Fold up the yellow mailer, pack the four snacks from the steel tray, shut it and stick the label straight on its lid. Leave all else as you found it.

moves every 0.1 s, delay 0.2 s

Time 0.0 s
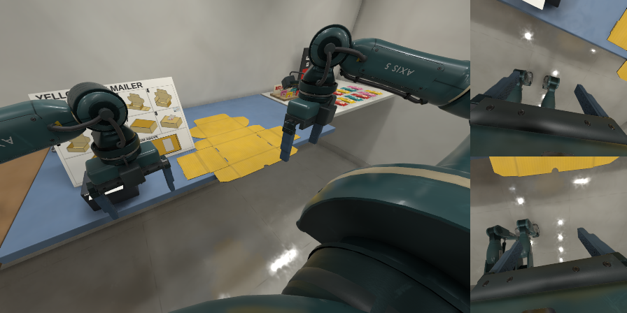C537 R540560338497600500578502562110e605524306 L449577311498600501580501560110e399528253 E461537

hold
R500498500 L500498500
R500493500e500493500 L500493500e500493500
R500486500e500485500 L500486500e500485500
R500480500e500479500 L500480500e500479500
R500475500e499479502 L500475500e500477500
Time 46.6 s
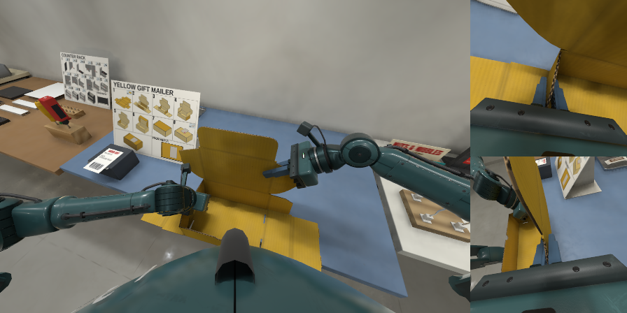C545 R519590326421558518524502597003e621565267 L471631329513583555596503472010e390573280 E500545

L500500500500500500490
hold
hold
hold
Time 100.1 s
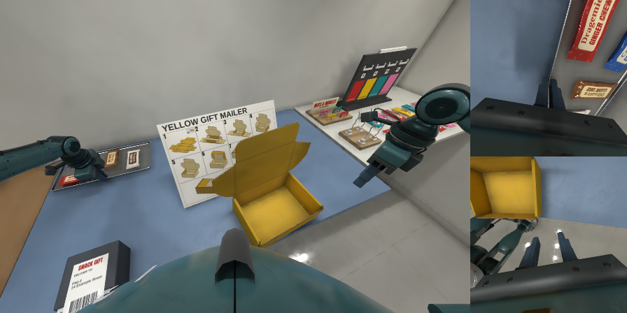C545 R581589319483599500575513564036e631538255 L365636356491598517470481593004e378552276 E500545

hold
L502499496
L505498489
L510498477
L514498468
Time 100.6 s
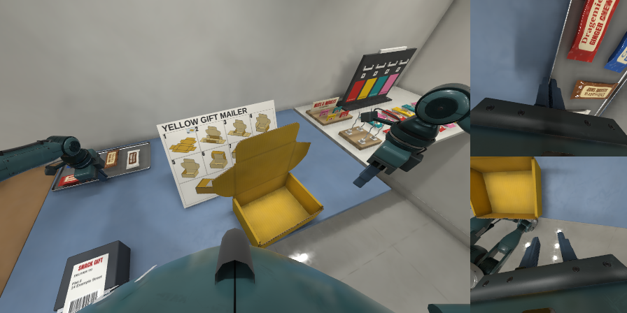C545 R582589319483599499575513564036e631538255 L365636356491598517470481593004e378552276 E500545

L516499464
L517499464
L517499465
L516499465
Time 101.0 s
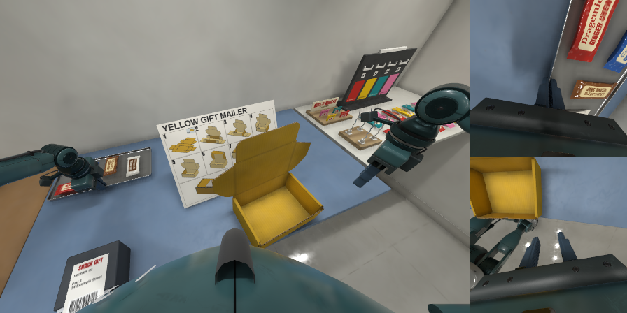C545 R582589319483599499575513564036e631538255 L370636344491598517470481593004e371548265 E500545

L516499464
L516500464
L516499464
L516499466
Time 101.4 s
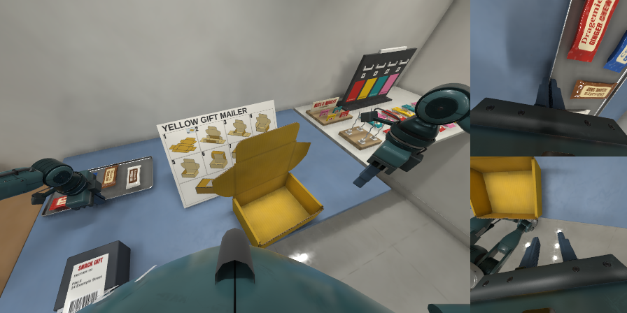C545 R582589319483599499575513564036e631538255 L377636329491598517470481593004e367545253 E500545

L512499474
L507501483
L503500493
hold
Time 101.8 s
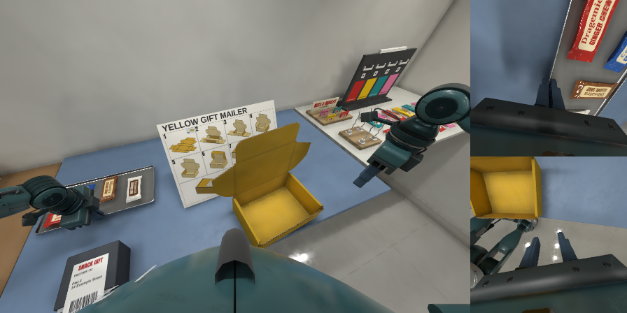C545 R582589319483599499575513564036e631538255 L384636315491598517470481593004e365543244 E500545

hold
L500500500500500499518
hold
L500500500
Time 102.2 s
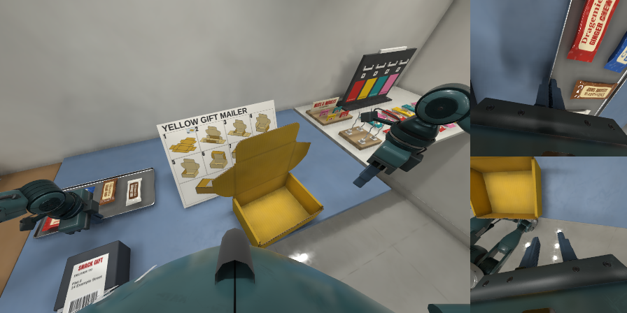C545 R582589319483599499575513564036e631538255 L384636313491598517470481594004e364542242 E500545

hold
L500497500500500500512
L500483500
L501469502500503501511
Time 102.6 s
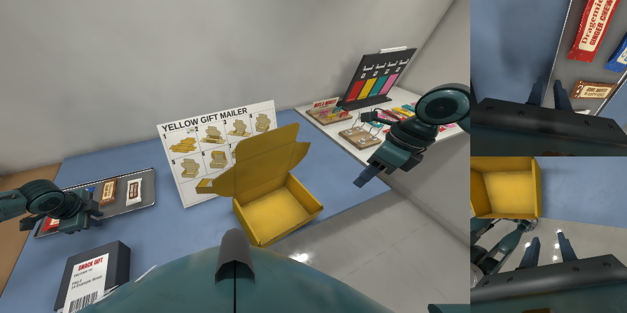C545 R581589319483599500575513564036e631538255 L384636313492598517470481593022e364542242 E500545

L506474511498517502500
L512487520496532502508
L515494526494540502500e503504529
L516494527494542503508
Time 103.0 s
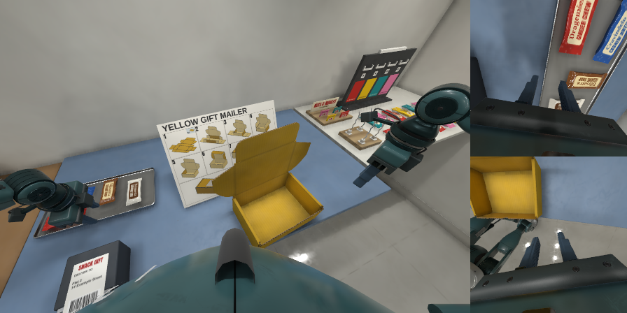C545 R581589319483599500575513564036e631538255 L385627315492598517480482596041e364541240 E500545

L516493527495542503500
L516495526495542502507
L515494527494542502500
L515494528494542503508
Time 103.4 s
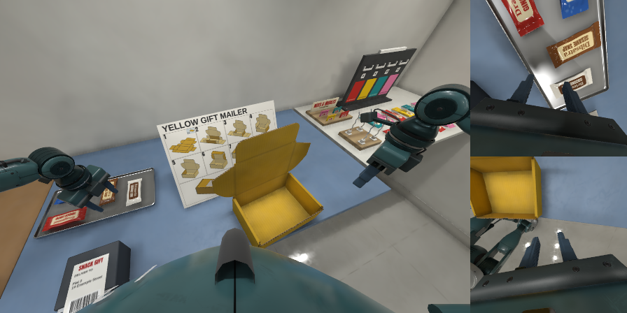C545 R581589319483599500575513564036e631538255 L393625326498599512539490592057e366543253 E500545

L516494527495542503500e516500537
L515495525496539503500
L509496515497524502500
L503499505499509500500
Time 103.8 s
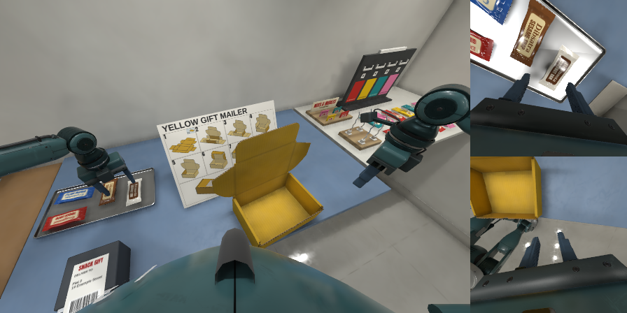C545 R582589319483599499575513564036e631538255 L401623337499600504585499552072e372544268 E500545

hold
L499501500500500500500
hold
hold
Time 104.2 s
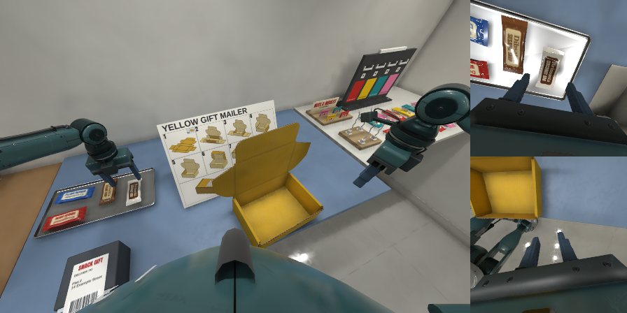C545 R582589319483599500575513564036e631538255 L403621341499600502595500533072e375544273 E500545

L500512499500500500496
L501524499500500500493
L501530499500501500493
L501528500
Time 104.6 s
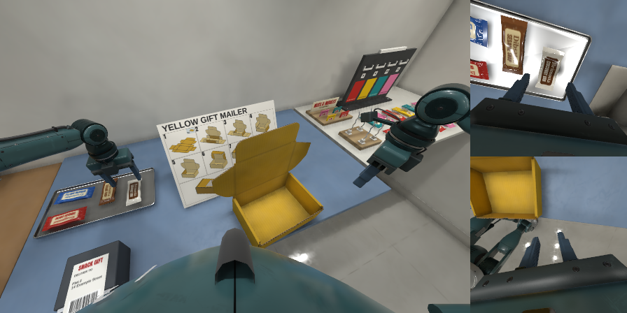C545 R581589319483599500575513564036e631538255 L403623341499600502595501532071e375545274 E500545

L501523500
L500517500
L500509500
hold
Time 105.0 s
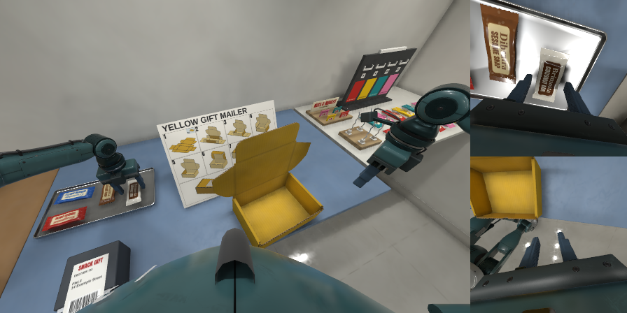C545 R581589319483599500575513564036e631538255 L403635340499600501595501532064e377550276 E500545

L500500500
L500500500500500500493
hold
L500500500500500500493
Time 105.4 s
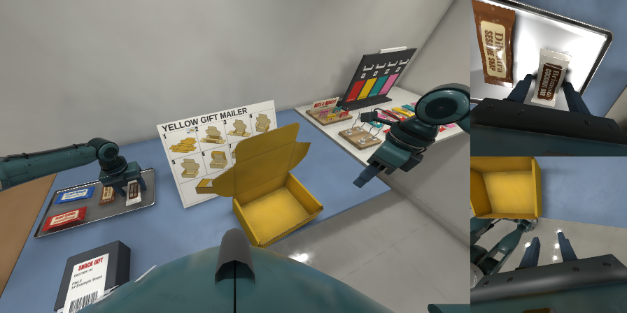C545 R581589319483599500575513564036e631538255 L403638340499600502595501532064e378551276 E500545

L501500500500500500493
L501500500500500500493
L500500500500500500493
hold
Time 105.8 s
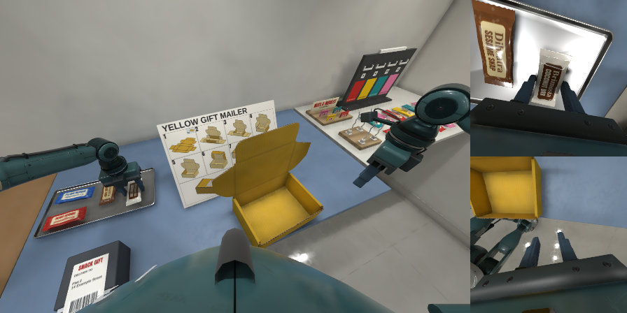C545 R581589319483599500575513564036e631538255 L403638340499600502595501532050e378551276 E500545

L500500500500500500493
L500498500500500500504
L500489500
L500478500
L500473500
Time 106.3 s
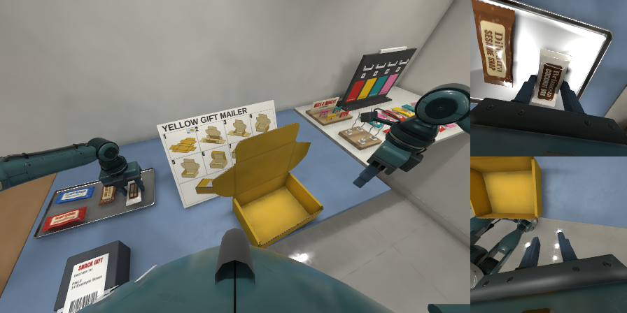C545 R582589319483599499575513564036e631538255 L404637340499600502595501532049e378551276 E500545

L500474500
L500484500
hold
L500500500
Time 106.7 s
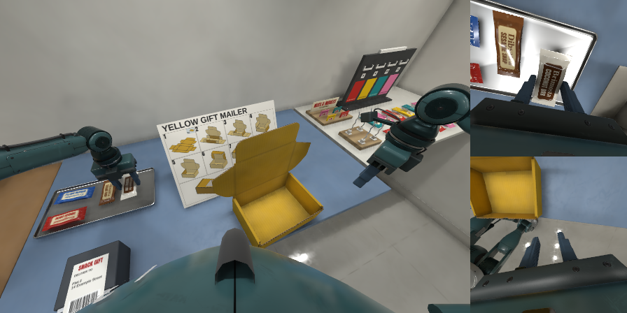C545 R581589319483599500575513564036e631538255 L403626340499600502595501532049e375547274 E500545

hold
L503498498
L518485488500499500500e496490495
L535473477
L546476469500498500500
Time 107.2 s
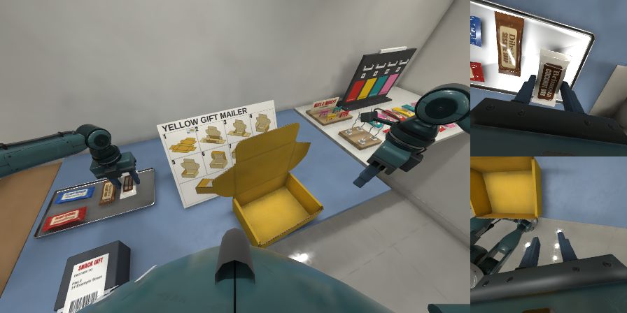C545 R582589319483599499575513564036e631538255 L404626340499600501595501532049e375547274 E500545

L551487465
L553493465499498500500
L555494464500497500500
L556494463500497500500e511500518
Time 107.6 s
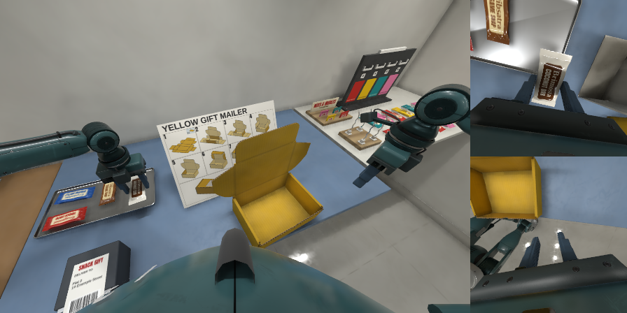C545 R581589319483599499575513564036e631538255 L422617328498600502594501534049e374543271 E500545

L555494463499498499500
L554494464499498499500
L554494464499497500500
L554495464500497500500
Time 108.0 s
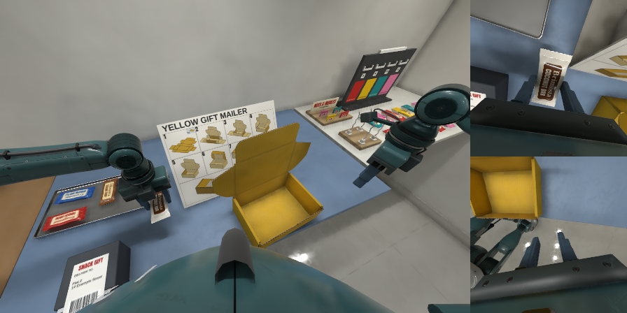C545 R581589319483599499575513564036e631538255 L445614313498600502593501537049e378544279 E500545

L555495465500498500500e542509538
L558495472500498499500e552508539
L559495484500498499500e559505537
L560497502
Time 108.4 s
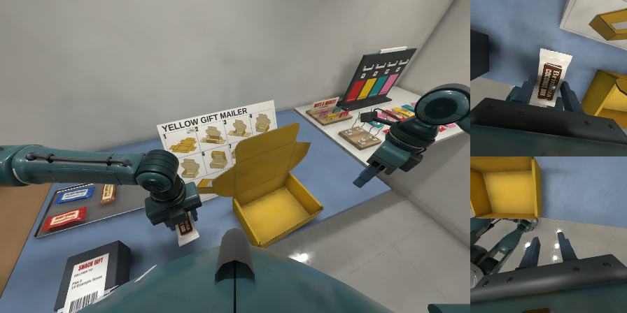C545 R581589319483599500575513564036e631538255 L468612298498600502591501540049e393548293 E500545

L560498518499499500500
L559500527
L558501530
L558501532
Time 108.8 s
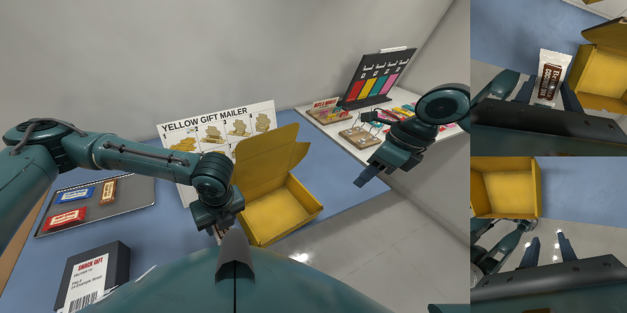C545 R581589319483599500575513564036e631538255 L494610297497600501591502542049e418550307 E500545

L558500533501500499500e555498503
L558500533e556495499
L556502532
L549517530
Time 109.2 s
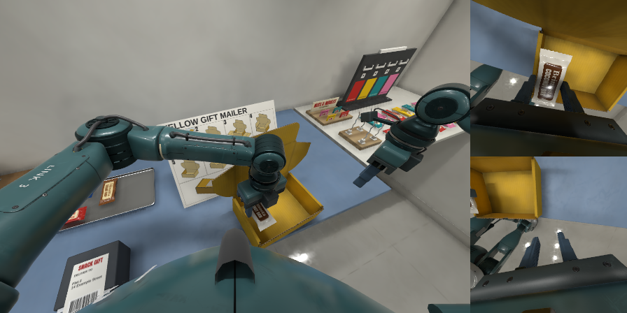C545 R581589319483599500575513564036e631538255 L519611310497600500590502543049e443551310 E500545

L539534526
L520550519
L506557511
L498545506
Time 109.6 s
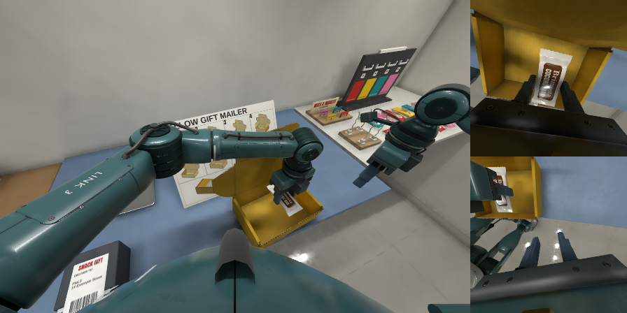C545 R581589319483599499575513564036e631538255 L540618321497600500590502543049e466554306 E500545

L497527503
L497512502
L498505501
hold
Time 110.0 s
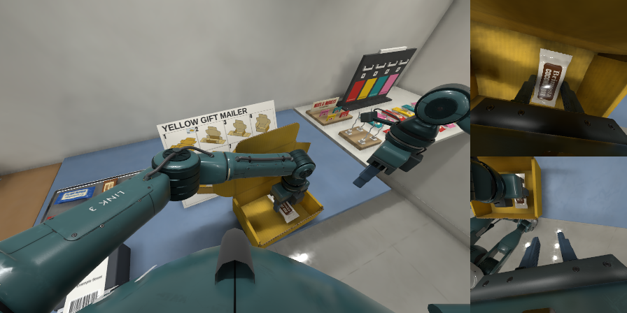C545 R581589319483599500575513564036e631538255 L542636324498600501590501543049e470563301 E500545

hold
hold
hold
L500500500500500500514
L500500500500500500509
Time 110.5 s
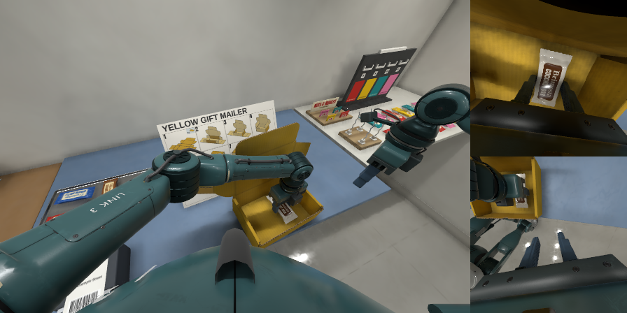C545 R581589319483599500575513564036e631538255 L541637324498600501590501543049e470564301 E500545

hold
hold
L500485499e497489505
L501459497e493476511
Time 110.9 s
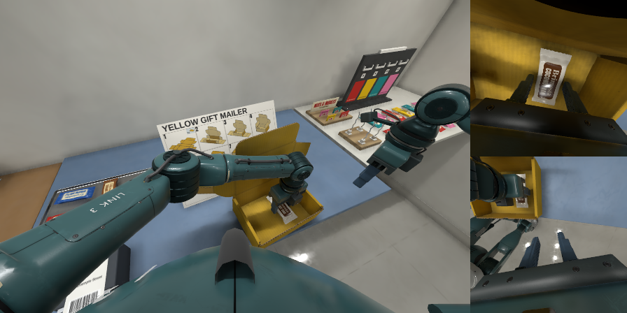C545 R582589319483599500575513564036e631538255 L541637324498600501590501543058e470564301 E500545

L494443493e482471515
L481444486500500500504e471472517
L465459479500500500503
L451480473
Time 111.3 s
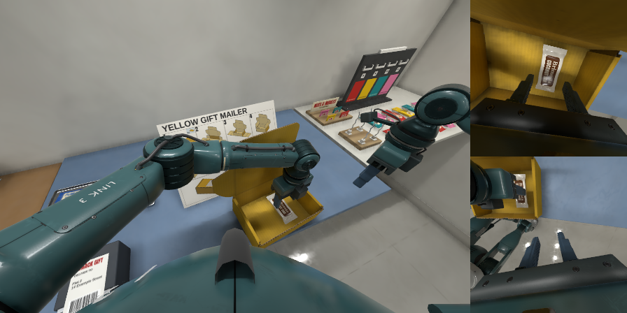C545 R581589319483599500575513564036e631538255 L540623323498600502591501543058e466556305 E500545

L443494469
L440500468499500501500
L438500467499500501503e441498498
L439500467
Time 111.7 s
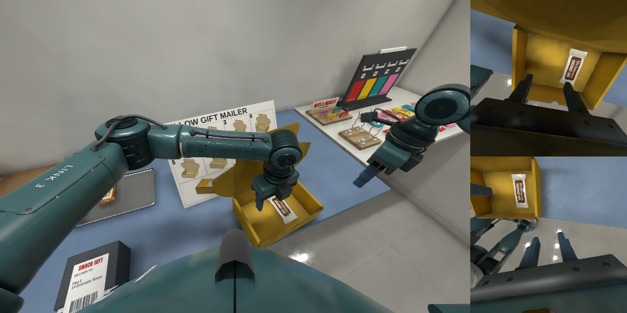C545 R582589319483599499575513564036e631538255 L522611312499600503591500542061e445551310 E500545

L439500471
L438501476499501501500
L436502488499501501503
L436504504499501501500e434492467
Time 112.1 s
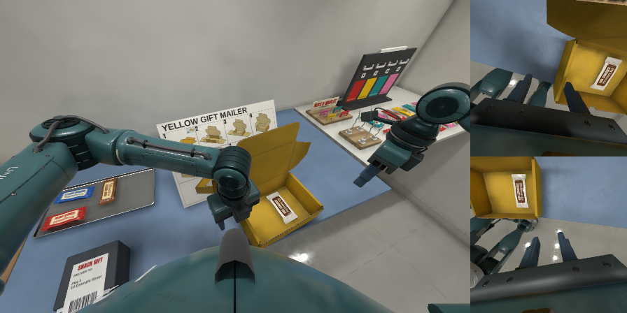C545 R581588319483599499575513564036e631538255 L496611299499600503591500542064e420550308 E500545

L435506517e437490460
L437507524499501500500e446489457
L438507527
L439506528500502501500
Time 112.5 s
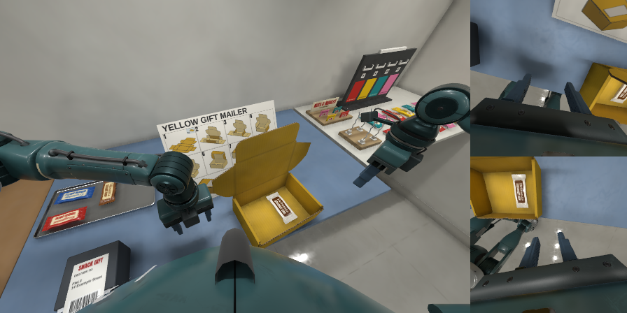C545 R582589319483599500575513564036e631538255 L469612299498600502591501541067e393548294 E500545

L439506528500502501505
L438507529
L438508528500501500500
L439507528
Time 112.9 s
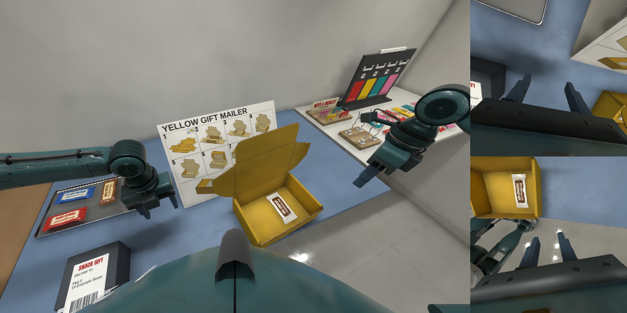C545 R582589319483599500575513564036e631538255 L443615311499600501592501539070e376544276 E500545

L439507528500502501500e492496484
L439506528e495495490
L439506528
L438507528501501500503
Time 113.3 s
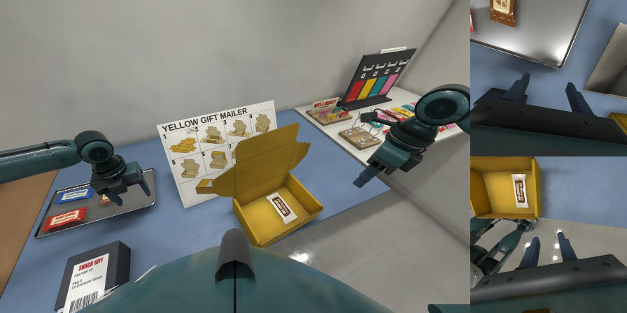C545 R582589319483599500575513564036e631538255 L417618323499600501593501537072e371543265 E500545

L439507527501502500500
L439506528500502501497
L454505522
L479503511
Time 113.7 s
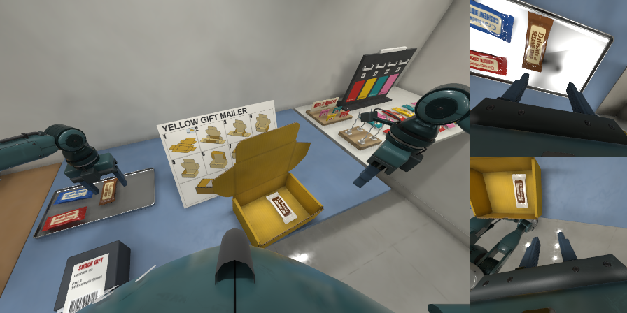C545 R582589319483599500575513564036e631538255 L390621335499600502593500536075e370543265 E500545

L495501502
hold
L501500500
hold
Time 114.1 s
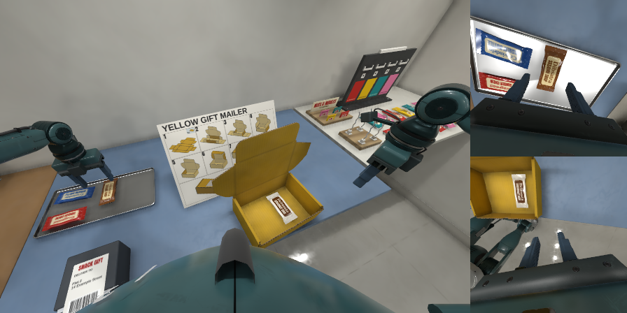C545 R581589319483599500575513564036e631538255 L378622340498600501594501535072e372545268 E500545

hold
hold
L502512500500501500496
L503524501500501500493
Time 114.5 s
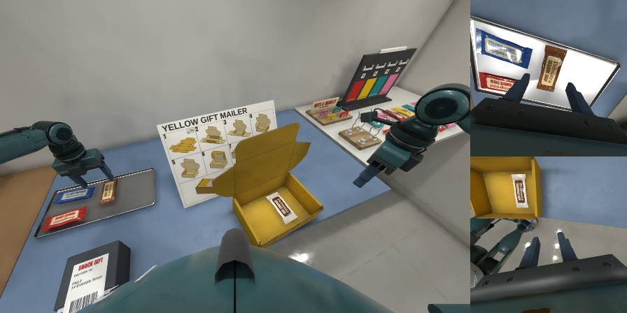C545 R581589319483599500575513564036e631538255 L378622340498600501594501535072e372545268 E500545

L503529501500501500493e505507507
L502527500501501500500e504506506
L502522501501501500500
L501518500
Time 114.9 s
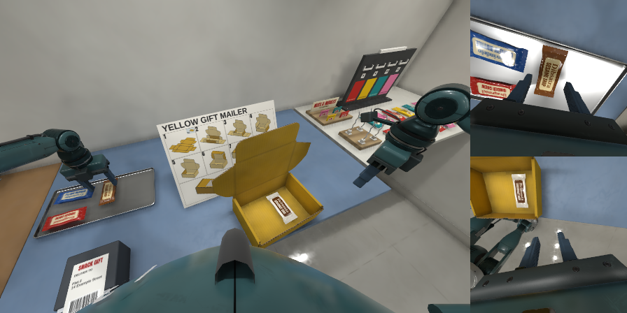C545 R582589319483599499575513564036e631538255 L379630340498600501594501534064e374547270 E500545

L501510500
hold
hold
L499500500500500500493
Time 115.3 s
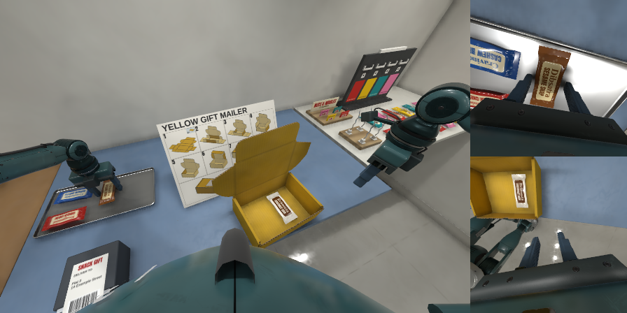C545 R582589319483599499575513564036e631538255 L380638340498600502594501533064e375550272 E500545

hold
L500500500500500500493
L501500500500500500493
L500500500500500500493
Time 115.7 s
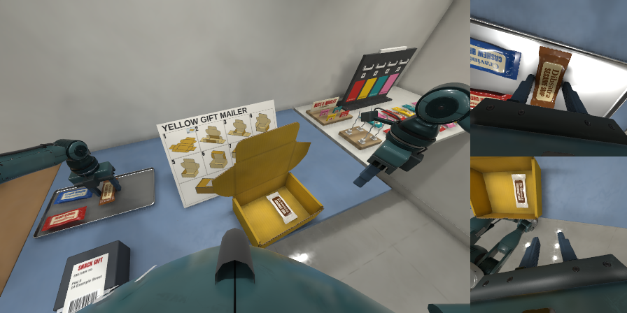C545 R581589319483599500575513564036e631538255 L379638340498600502594501533054e375550272 E500545

L500500500500500500493
hold
L500500500500500500493
L500498500500500500504
L500489500
L500478500
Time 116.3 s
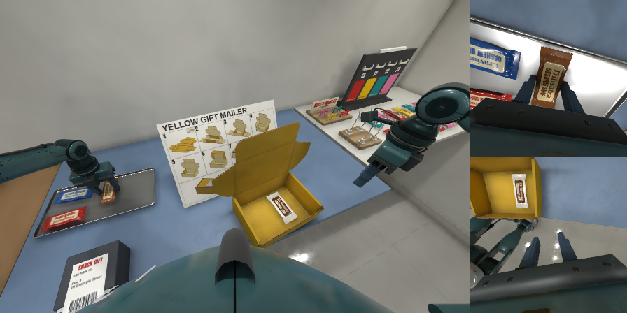C545 R581589319483599500575513564036e631538255 L380638340498600502594501533049e375550272 E500545

L500472500
L500474500
L500483500
hold
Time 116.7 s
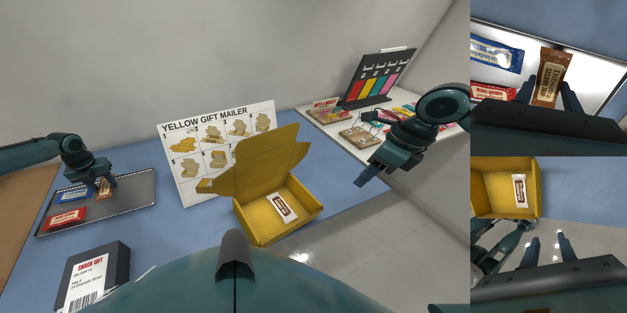C545 R581589319483599500575513564036e631538255 L380630340498600502594501533049e373547270 E500545

hold
hold
L520486491
L540473480
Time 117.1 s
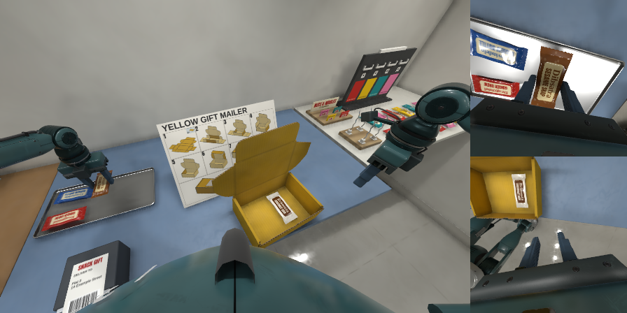C545 R582589319483599499575513564036e631538255 L380626340498600502594501533049e373545269 E500545

L552475473500499500500e492489484
L558487471499498499500e496492492
L560494470499498499500
L560495469499498500500
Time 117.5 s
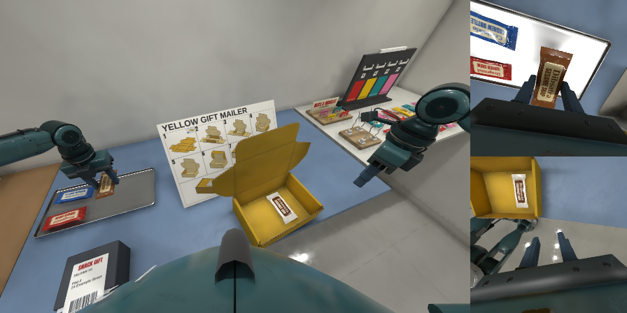C545 R581589319483599500575513564036e631538255 L393618334498600502594501533049e370543264 E500545

L560495469500498500500
L560496470500498499500
L560496470499498499500
L559495470499498500500e516502529
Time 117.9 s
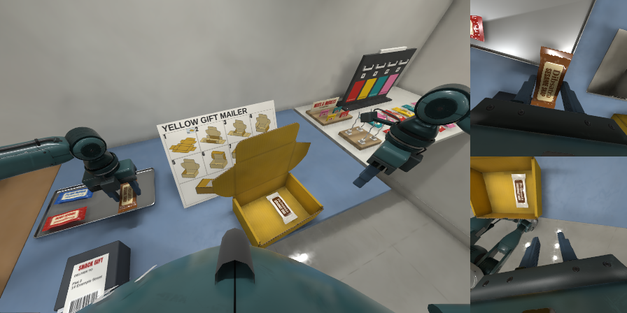C545 R581589319483599499575513564036e631538255 L419616321497600502593502536049e370542265 E500545

L560495470500498500500e520502534
L560495470500498499500e525505537
L559495470500498499500e532509540
L559495470e542508544
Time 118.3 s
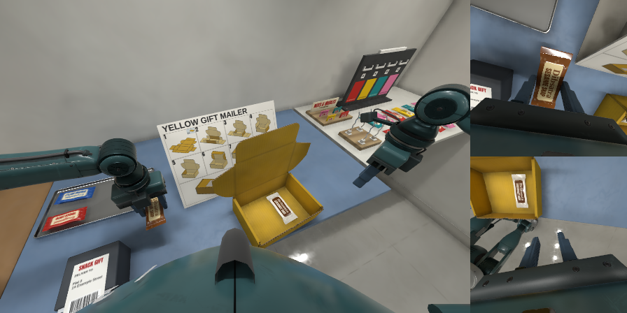C545 R581589319483599500575513564036e631538255 L444614308497600502592502539049e376544276 E500545

L561495473499498500500
L561495479
L562497494500498499500
L563498510
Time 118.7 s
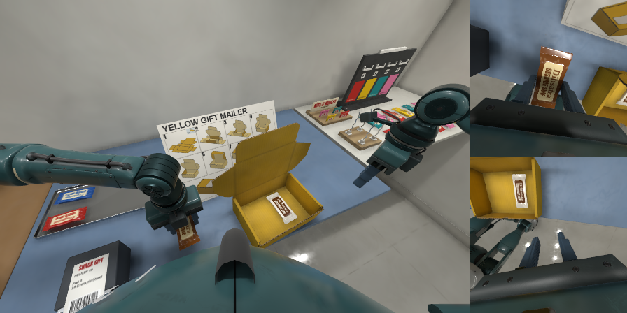C545 R582589319483599500575513564036e631538255 L470612296497600502591502541049e394547295 E500545

L561499522e559500522
L560499529
L560500532
L558503533
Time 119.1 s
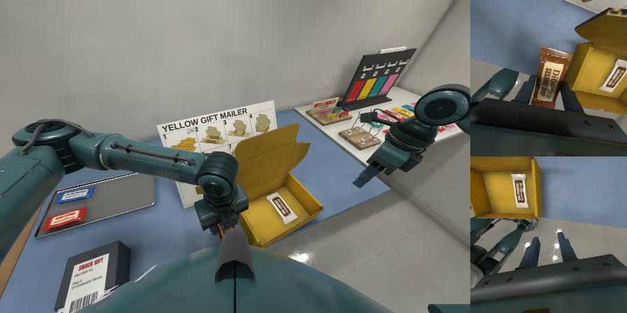C545 R581589319483599499575513564036e631538255 L496611298498600501590502543049e420550308 E500545

L550516531
L540532527
L522550519
L506559511e511526492
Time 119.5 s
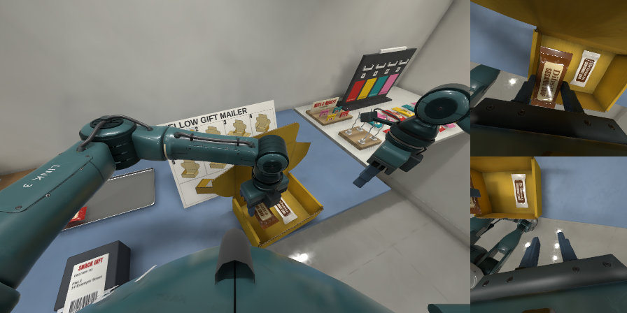C545 R581589319483599500575513564036e631538255 L520613311497600501590502543049e444552310 E500545

L498547506
L497527503
L498511502
L498504501
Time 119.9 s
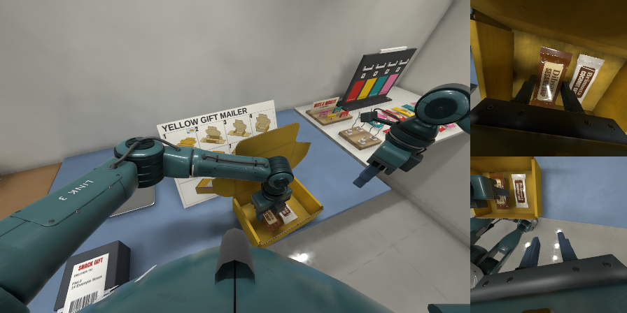C545 R581589319483599499575513564036e631538255 L526634315498600501590501543049e452562307 E500545

hold
hold
L500500500500500500514
L500500500500500500509
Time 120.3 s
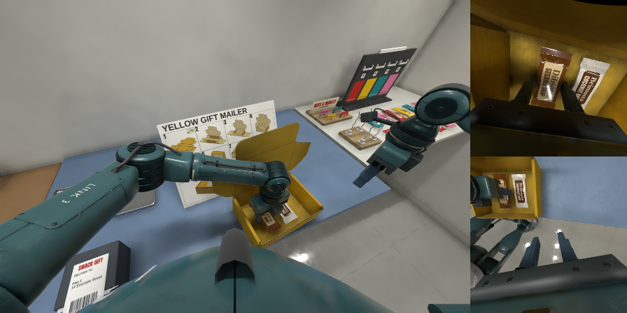C545 R581589319483599500575513564036e631538255 L525637316498600502590501543049e451563307 E500545

hold
hold
L500495500
L501473499
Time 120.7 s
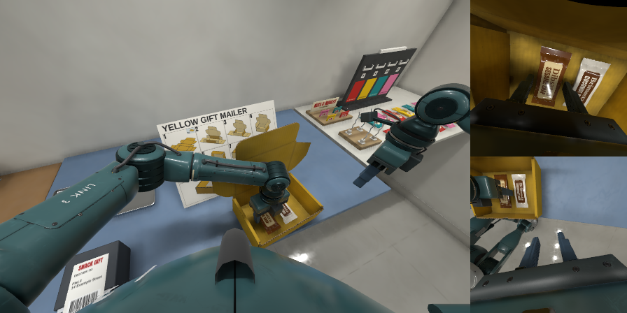C545 R582589319483599500575513564036e631538255 L525637316498600502590501543058e451563307 E500545

L499449496
L489442489500502500504e484468510
L476450483500504501500e473472508
L460470477499505501500e461483504
